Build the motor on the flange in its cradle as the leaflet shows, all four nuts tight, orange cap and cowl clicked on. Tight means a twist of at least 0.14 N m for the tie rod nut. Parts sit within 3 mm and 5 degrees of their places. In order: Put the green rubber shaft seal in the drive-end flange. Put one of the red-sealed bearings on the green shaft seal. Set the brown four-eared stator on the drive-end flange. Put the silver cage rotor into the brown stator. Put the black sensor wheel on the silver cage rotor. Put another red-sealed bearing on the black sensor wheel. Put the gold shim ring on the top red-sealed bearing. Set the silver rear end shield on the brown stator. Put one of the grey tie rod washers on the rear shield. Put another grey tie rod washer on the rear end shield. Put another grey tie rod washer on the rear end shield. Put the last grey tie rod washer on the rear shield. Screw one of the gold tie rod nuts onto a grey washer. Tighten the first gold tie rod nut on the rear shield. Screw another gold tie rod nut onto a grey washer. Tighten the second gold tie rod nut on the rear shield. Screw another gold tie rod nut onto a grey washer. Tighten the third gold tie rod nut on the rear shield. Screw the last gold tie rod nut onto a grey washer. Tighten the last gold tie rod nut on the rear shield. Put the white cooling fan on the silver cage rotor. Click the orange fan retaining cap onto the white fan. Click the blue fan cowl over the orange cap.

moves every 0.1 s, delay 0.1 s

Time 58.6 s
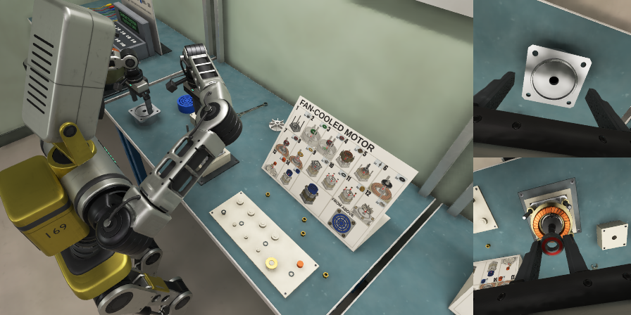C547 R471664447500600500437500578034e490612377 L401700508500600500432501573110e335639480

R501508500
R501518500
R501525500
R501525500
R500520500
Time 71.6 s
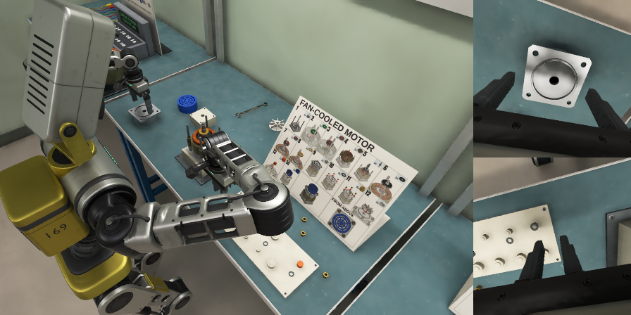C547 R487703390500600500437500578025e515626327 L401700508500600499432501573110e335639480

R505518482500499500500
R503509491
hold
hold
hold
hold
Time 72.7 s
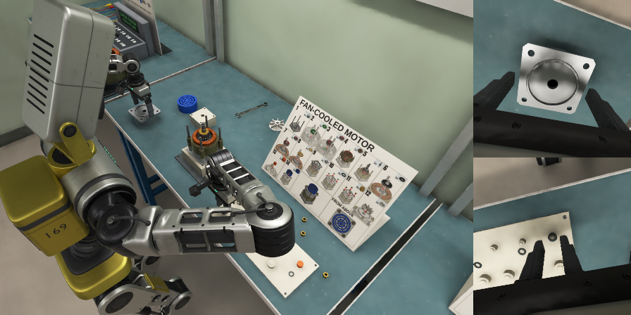C547 R488707385500600500437500577025e515629322 L401707510500600499432501573110e336639480

L500521500
L500516500
L500510500
hold
L500501500
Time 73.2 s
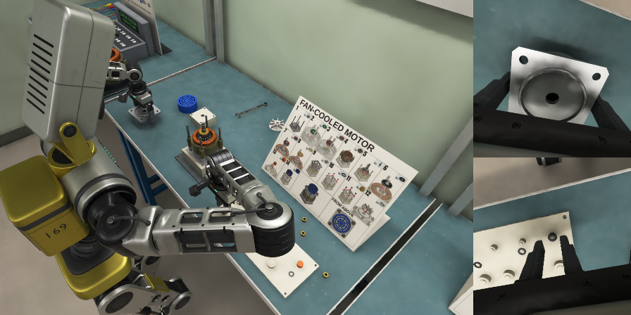C547 R488707385500600500437500577025e515629322 L401715510500600499432501573110e338640481

L500500500500500500480
hold
hold
hold
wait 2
L501490499
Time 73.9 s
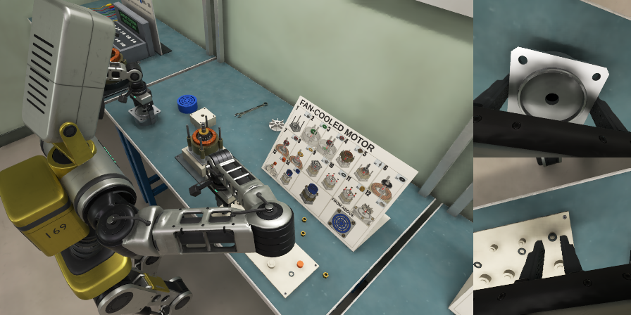C547 R488707385500600500437500577025e515629322 L401715510500600500432500573104e338640481

L504479496
L513470489500501500500
L521466481
L527467476
L530470474500501500500
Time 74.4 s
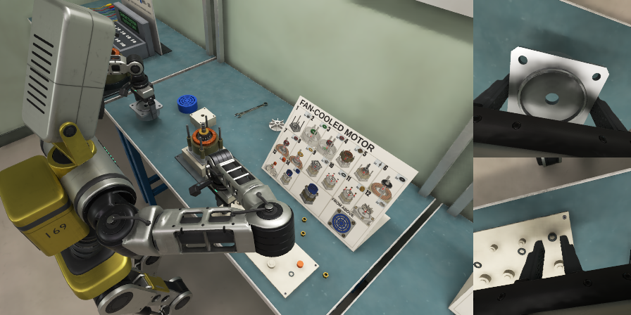C547 R488707385500600500437500577025e515629322 L409701502500600500432500574104e340637482

L530472473
L530472473e523484507
L530472473500501500500
L531472473
L531473473
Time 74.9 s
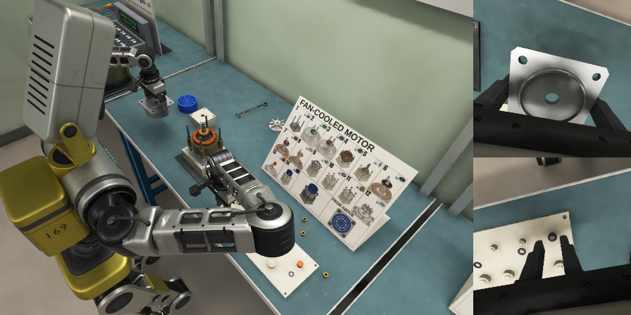C547 R488707385500600500437500577025e515629322 L425686488500600500433500575104e353629486

L531473473500501499500
L530472473
L530472473500501500500e533479499
L531472473e534477496
L531473473500501500500e534479494
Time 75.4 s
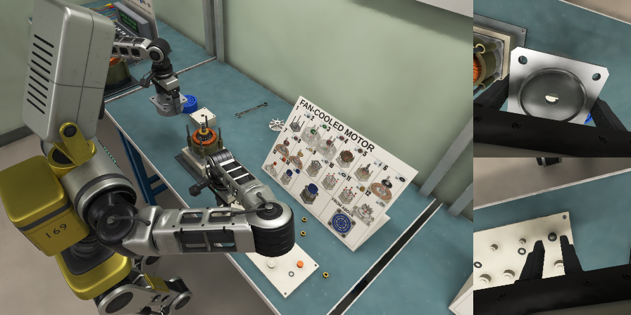C547 R488707385500600500437500577025e515629322 L441672473500600500434500576104e370619486

L531474472e534482492
L531476471500501499500e535483490
L533483470500502499500e537485488
L535489469e539488486
L535495469e540492485
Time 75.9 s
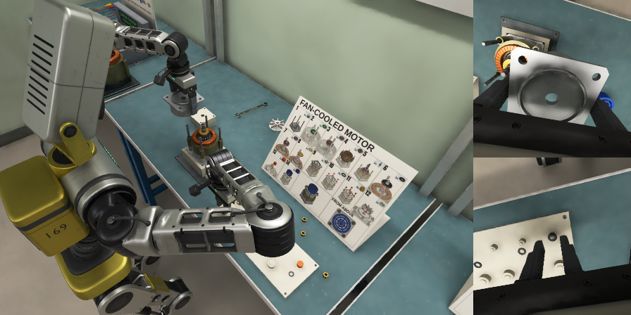C547 R488707385500600500437500577025e515629322 L459662457500600500436500577104e390611480

L533498470500501500500e537494484
L526499476e529496486
L518498484e519499490
L508498493e508499495
L502499498e502499498
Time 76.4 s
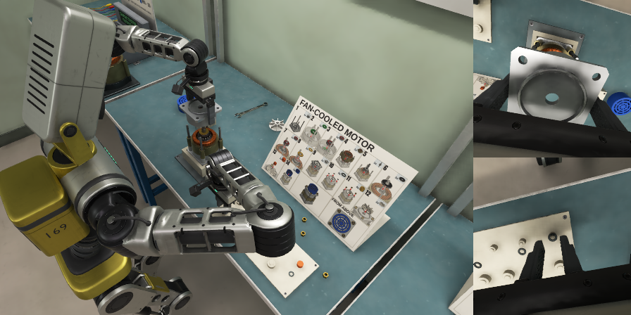C547 R488708385500600500437500577025e515629322 L471662447500600500437500578104e404609474

Le499499500
hold
L500499500
L500506500
L500515501500501500500
L500522501
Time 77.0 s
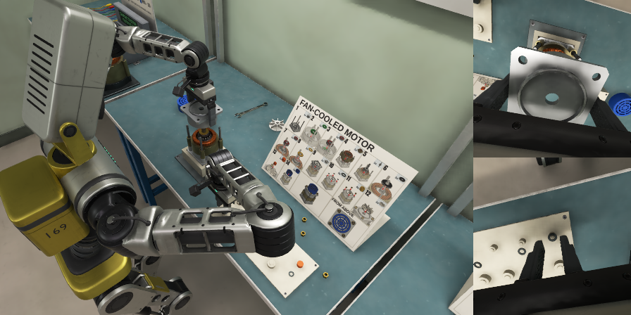C547 R488707385500600500437500577025e515629322 L471665447500600500437500578104e404611474

L500525500
L499526499
L499525500e501509503
L500519500e501506502
L500513500e501504501
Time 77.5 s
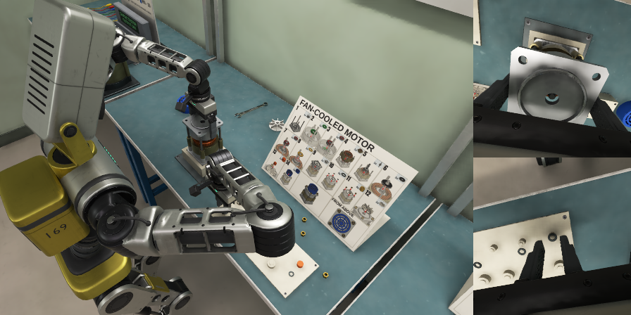C547 R488707385500600500437500577025e515629322 L471679447500600500438500578104e405616476

L500511499
L500512500
L500511500
L500508500
L500504500
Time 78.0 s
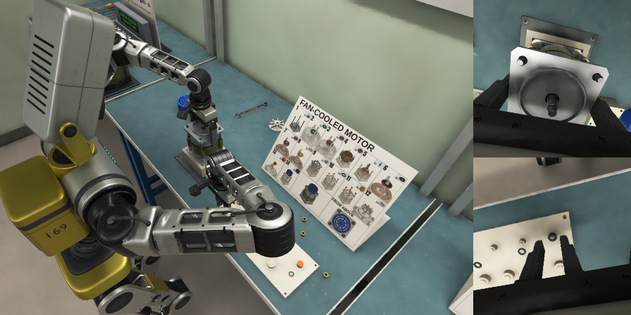C547 R488707385500600500437500577025e515629322 L471685447500600500438500578104e406619477

hold
hold
L500500500500500500514
hold
hold
hold
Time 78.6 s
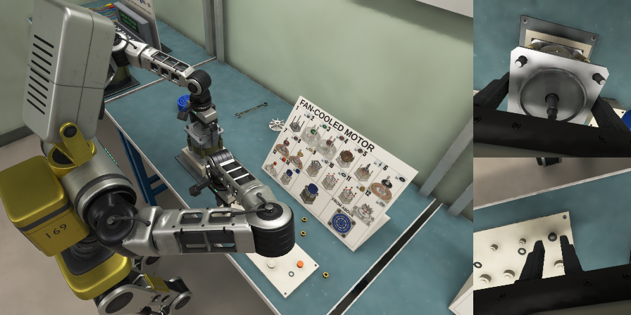C547 R488707385500600500437500577025e515629322 L471686447500600500438500578110e406619477

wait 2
L499490500
L499479500
L500470500
L499467501e495484496
L492470505
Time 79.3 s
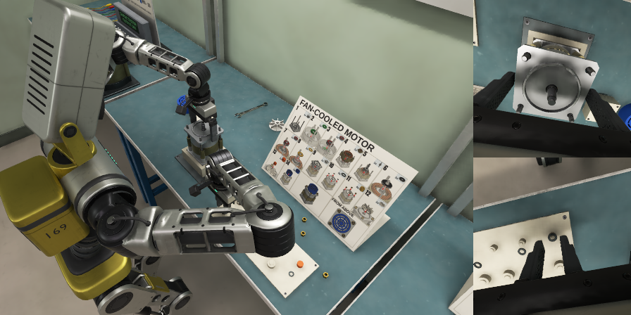C547 R488707385500600500437500577025e515629322 L471676447500600500438500578110e405614476

L483476511
L471481519
L460484525
L453490529e449501515
L451496531
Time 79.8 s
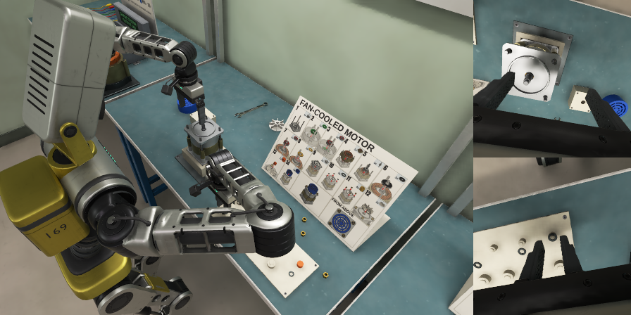C547 R488707385500600500437499577025e515629322 L457665456501600500438501578110e386612482

L450499531
L450499532
L450499532
L451499532e448517498
L453499530
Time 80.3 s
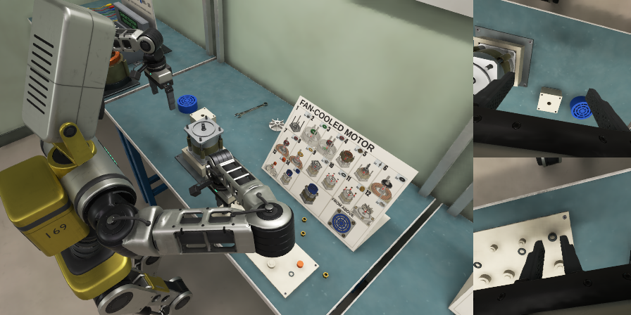C547 R488707385500600500437499577025e515629322 L430664473501600500438501578110e357621485

L458500527
L468500520
L479500514
L490500507
hold
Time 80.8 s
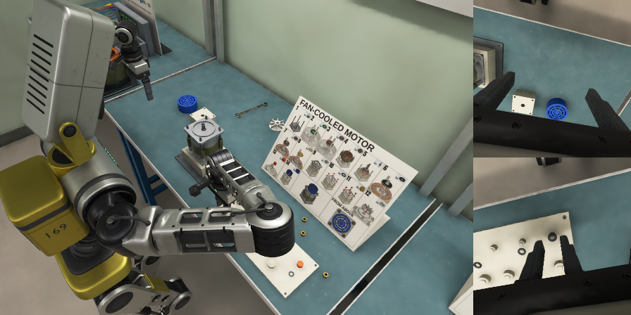C547 R488707385500600500437499577025e515629322 L413664484501600500438501578110e343628482

hold
L500500500500499500500
hold
hold
R500508501
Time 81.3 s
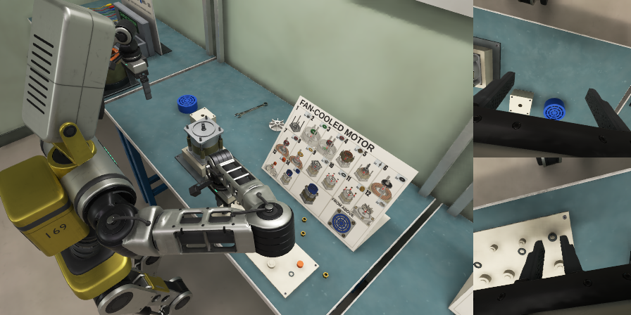C547 R488707385500600500437500577025e515629322 L412664484500600500437501578110e343628482

R500515501
R500515500
R500510500
R499505500
R500502500
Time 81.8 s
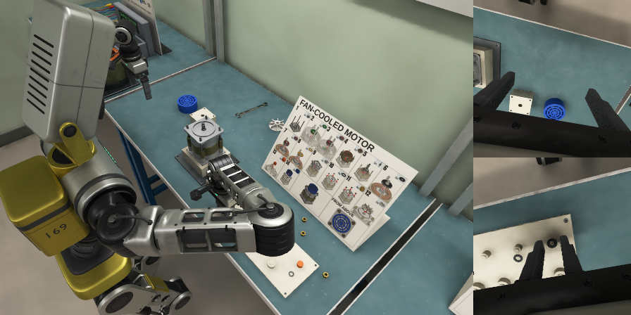C547 R488713385500600500437500577025e516632324 L412664484500600500437501578110e343628482

hold
R500500500500501500486
hold
hold
R500500500500500500495
hold
R500500500500500500495
R500500500500500500504
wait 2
R500490502500499500500
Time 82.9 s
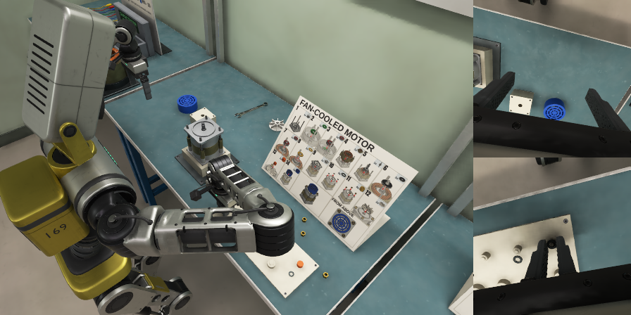C547 R488713385500600500437500578015e516632324 L413664484500600500437501578110e343628482

R499478506500498500500
R496469518500496500500
R493465530499494500500e496478529
R491463540499492500500
R491462545500490500500
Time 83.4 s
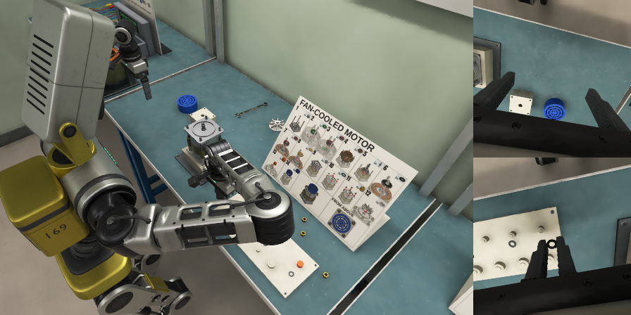C547 R486700395500600500432500573015e514623334 L413664484500600500437500578110e343628482

R490462546500490500500
R490462546501490500500
R490462546501490500500
R490463546500490500500
R490464546500490500500
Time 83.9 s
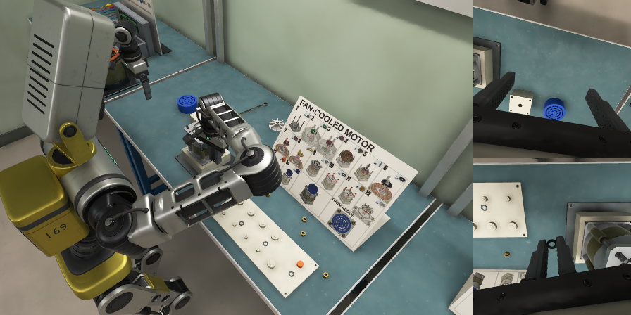C547 R481679420500600500419500559015e507616355 L413664484500600500437500578110e343628482

R490466548501489500500e474488540
R489474551501489499500
R489483554501489499500
R489495554500489500500
R490505550500489500500
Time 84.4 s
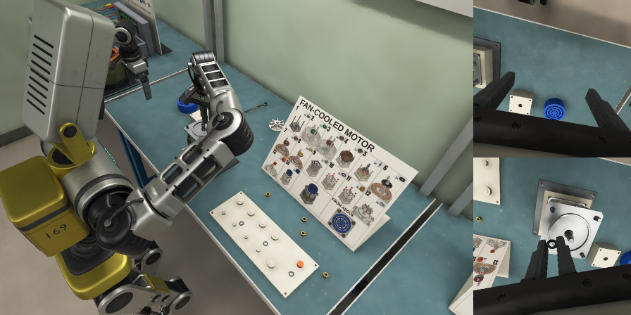C547 R475665447500600500409500541015e489615379 L412664484500600500437500578110e343628482

R493510537501492499500
R496509523502495499500
R499505511
hold
R501501501
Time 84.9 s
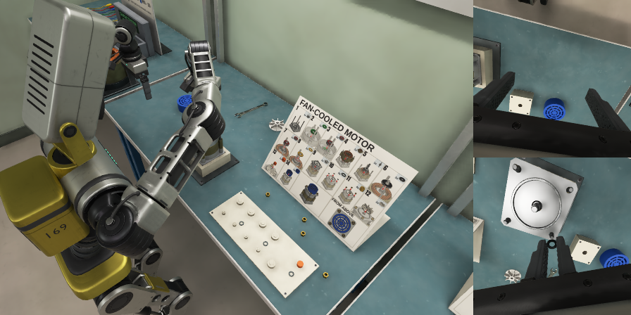C547 R472668461500600500405500531015e479620389 L413664484500600500437500578110e343628482

R501501500
hold
hold
R501507500
R501514499
R500515499
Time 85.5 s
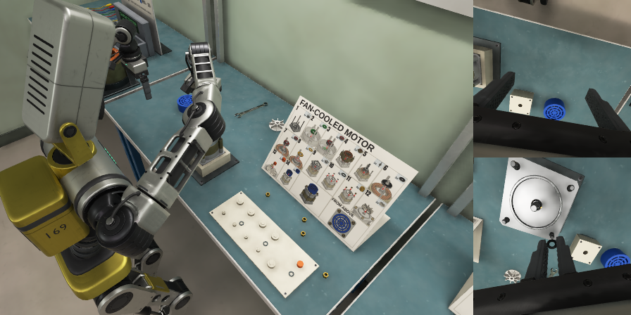C547 R473671461500600500405500531015e480621389 L412664484500600500437501578110e343628482

R500512500
R500509500
R500508500
R500508500
R500507500
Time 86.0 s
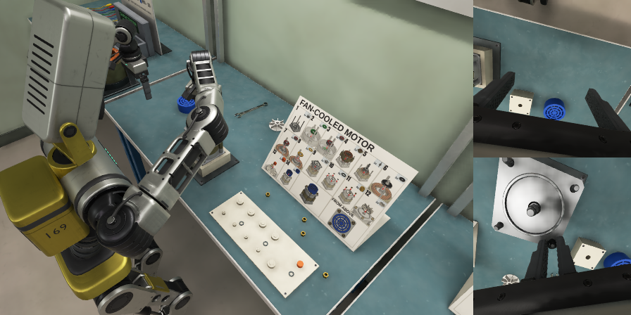C547 R472677461500600501405500531015e482624389 L412664484500600500437501578110e343628482

R500504500
hold
hold
R500500500499500500515
R500500500499500500510
hold
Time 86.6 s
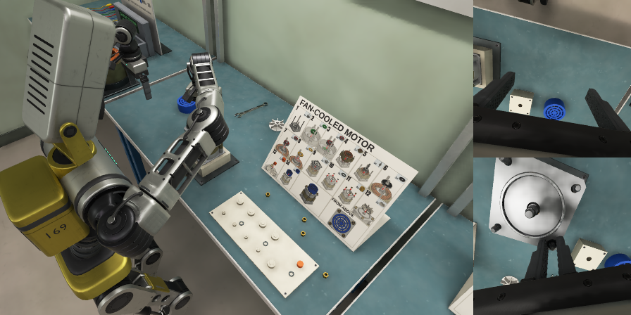C547 R472678461500600500405500531026e481624389 L413664484500600500437501578110e343628482

hold
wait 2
R500490500
R501480498
R503474491501503500500
R507475482500506500500
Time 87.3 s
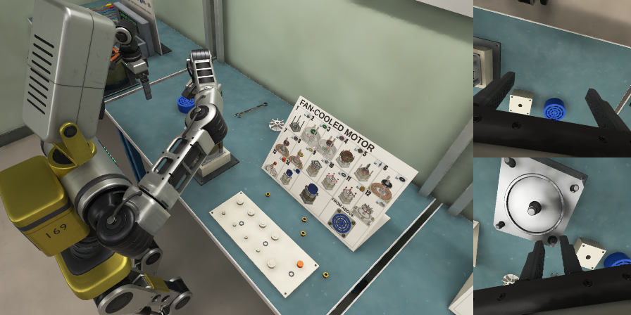C547 R473672460500600500405500532025e482621388 L412664484500600500437501578110e343628482

R512481468500511500500
R516490455500515500500e537483459
R518502449500517500500e538487453
R518514449500517501500e535496453
R518524451499516501500e530502455
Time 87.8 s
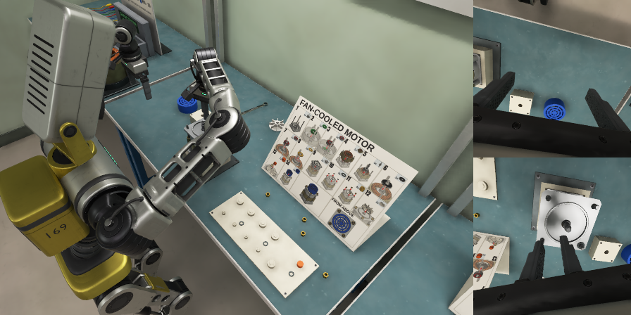C547 R480667439501600501416500554025e499614367 L413664484500600500437501578110e343628482

R518529453499516501500
R517530454499516500500
R516530454499516500500
R516530454500515500500
R517531454500515501500
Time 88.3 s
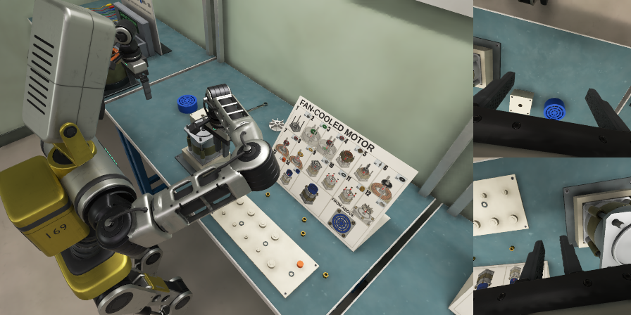C547 R489682414500600500435500576025e511618343 L412664484500600500437501578110e343628482

R517531453499515501500e510512455
R516530454499515500500e506510456
R516529455500515499500 L500500500
R516529455500515500500
R515528458499514500500
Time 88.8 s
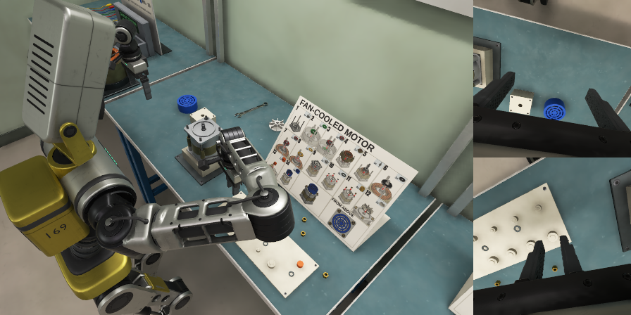C547 R498698390500600501459500591025e514626319 L413664484501600500437501578110e343628482

R513525464499512500500
R509520476500508500500
R505516488500504500500
R502510496
hold
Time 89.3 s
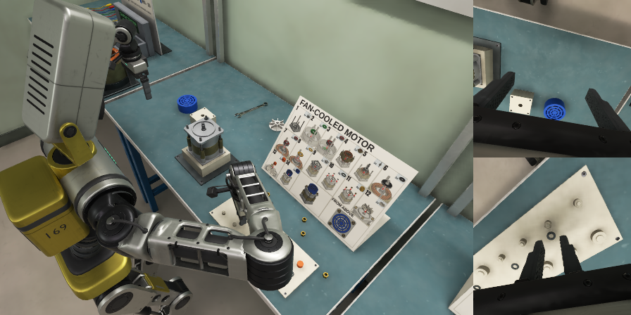C547 R503710376500600500473500596025e513632308 L413664484500600500437501578110e343628482

hold
hold
R499507500
R499514501
R499515501500501500500e502502506
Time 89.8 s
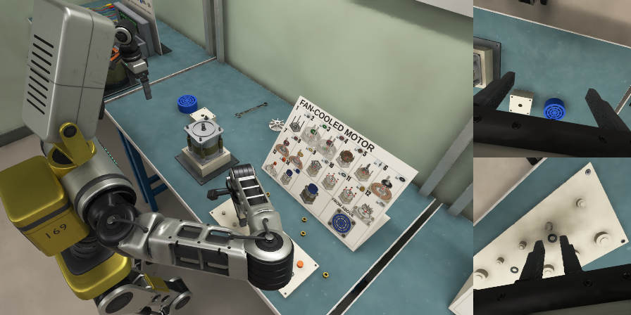C547 R503713376500600500473500596025e513633309 L413664484500600500437501578110e343628482

R500511500
hold
hold
R500501500
R500501500500500500486
hold
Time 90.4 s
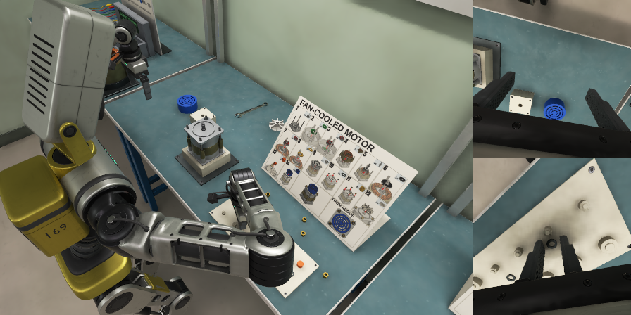C547 R503716376500600500474500597016e513633310 L413664484500600500437501578110e343628482

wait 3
R500501500500500500495
R500501500500500500504
hold
hold
R500490500
R498479502
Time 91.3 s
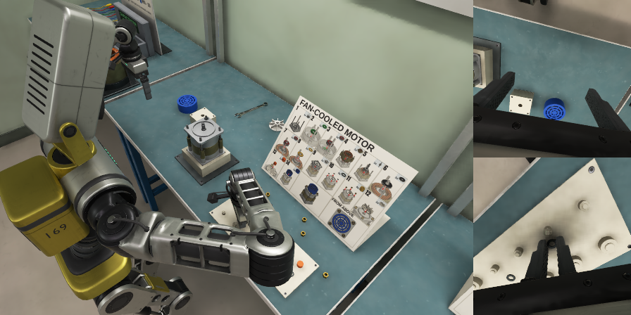C547 R503715376500600500474500597015e513633310 L413664484500600500437501578110e343628482

R492469512
R485464524500501500500
R479463534500502500500
R474465540500503500500e500476545
R472466543500503500500e497475548
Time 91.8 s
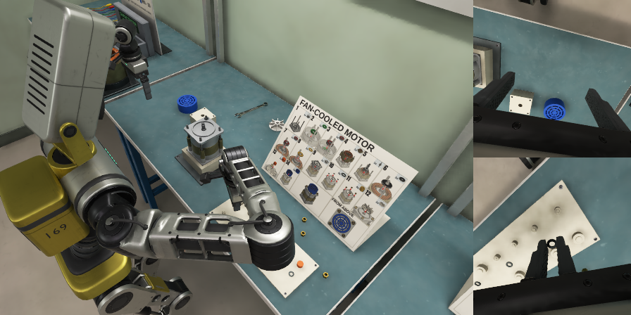C547 R496698387500600500476500597015e514624322 L413664484500600500437500578110e343628482

R472467544500503501500e494478547
R473467544500503501500
R473466543500503500500
R472467543501502500500
R473468542501502500500
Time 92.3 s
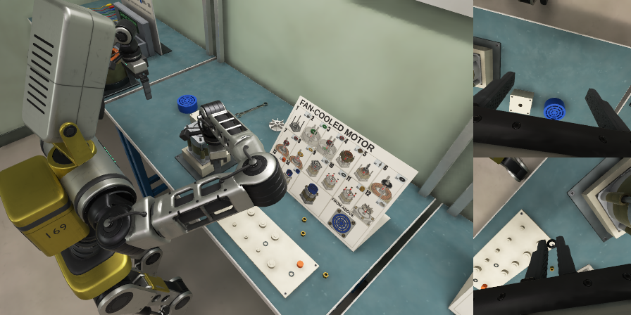C547 R481680411500600499482501598015e508613348 L413664484500600500437500578110e343628482

R476472537500503500500e479485536
R479477534e479487532
R478486536501502500500e478493534
R475495539501502500500e476500538
R473500542500503500500e472504540
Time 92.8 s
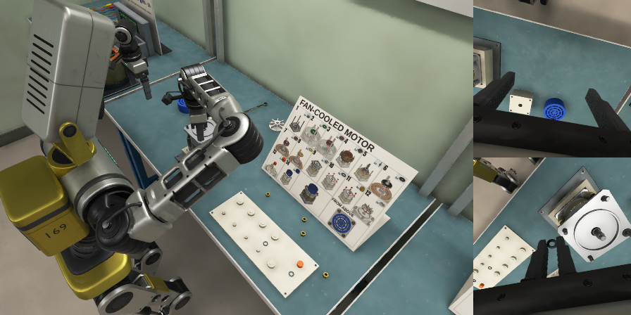C547 R468668431500600500486500599015e496608368 L413664484500600500437500578110e343628482

R473500542500503500500e469506539
R479500533501502500500e474505529
R486500522
R494500511
hold
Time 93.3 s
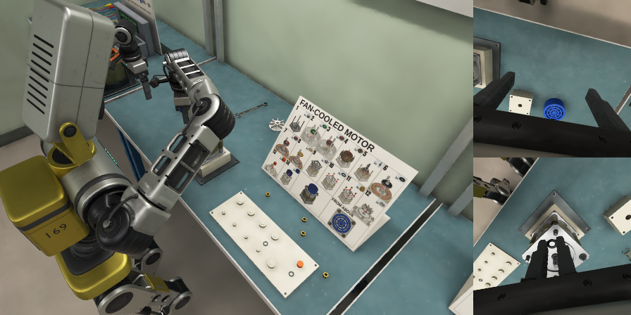C547 R457668448500600500489500599015e484611382 L413664484500600500437500578110e343628482

hold
hold
hold
R501508500
R501515499
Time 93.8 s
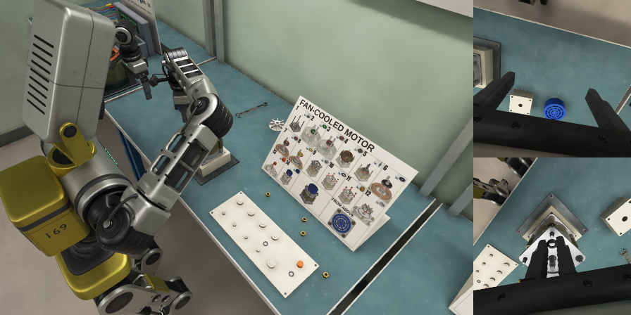C547 R457668448500600500489500599014e484611382 L413664484500600500437501578110e343628482

R501516499
R500512500
R500510500
R500509500
R500508500500501500500
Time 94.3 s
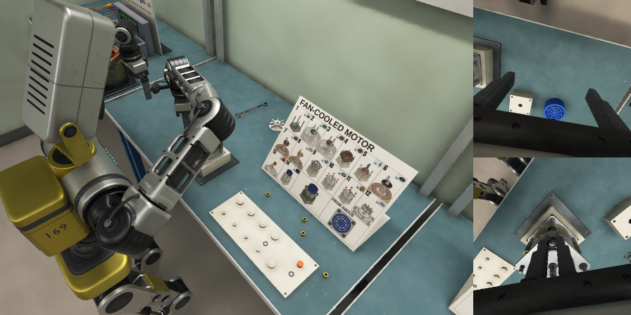C547 R457675448500600500489500599015e486614382 L413664484500600500437501578110e343628482

R500507500
R500504500
hold
hold
R500500500500500500514
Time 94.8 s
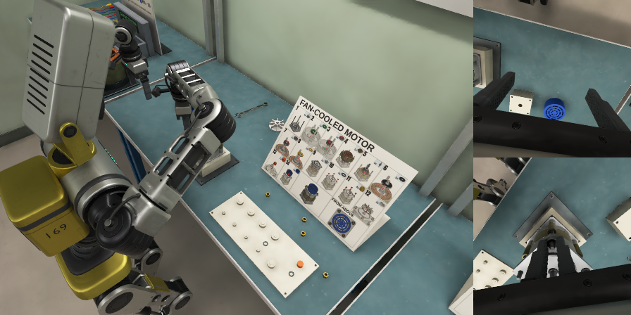C547 R457678448500600500490500600015e486615382 L413664484500600500437501578110e343628482

R500500500500500500510
hold
hold
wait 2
R500490500
R502481498
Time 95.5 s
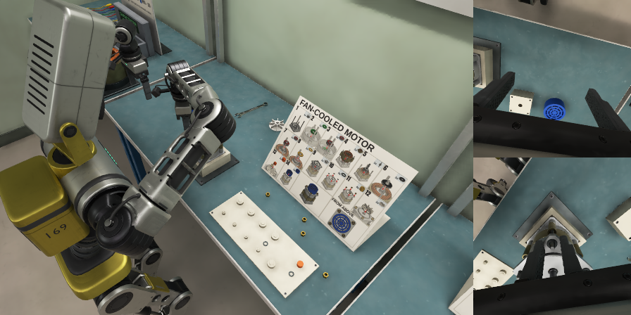C547 R457676448500600500490500600025e486614382 L413664484500600500437501578110e343628482

R508478490500499500500
R515482480
R523490468500499500500
R529498458500499500500e530491460
R533504454e531495454
